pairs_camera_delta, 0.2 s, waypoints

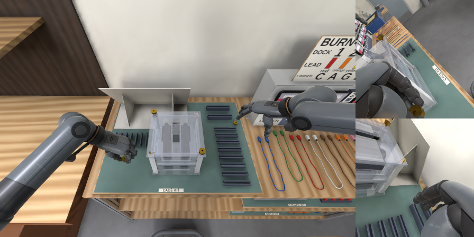R 292 23 634, 0 62 78, -64 -60 48, 96, tips 17 -13 122, 29 106 123, 6 106 125, -18 107 121. L -205 154 625, 0 62 78, -100 -2 2, 16, tips 17 -30 124, 25 -61 126, 6 -64 124, -13 -55 121. Base. Head -1 52. Camera 772, 0 -62 -78

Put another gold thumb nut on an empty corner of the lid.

R: position x=+0 y=+0 z=+0 thumb thumb_x=+0 thumb_y=+0 thumb_z=+0 index index_x=+0 index_y=+1 index_z=+0 middle middle_x=+0 middle_y=+0 middle_z=+0 ring ring_x=+0 ring_y=-1 ring_z=+0 | L: position x=+40 y=-26 z=-25 rotation rx=-0.3 ry=+5.6 rz=+7.3 grip=-15 thumb thumb_x=+2 thumb_y=-14 thumb_z=-4 index index_x=-1 index_y=+10 index_z=-3 middle middle_x=+0 middle_y=+3 middle_z=-1 ring ring_x=+0 ring_y=+0 ring_z=+0 | base forward=+0 left=+0 turn_left=+0.0 | head pan=+0.4 tilt=-0.2
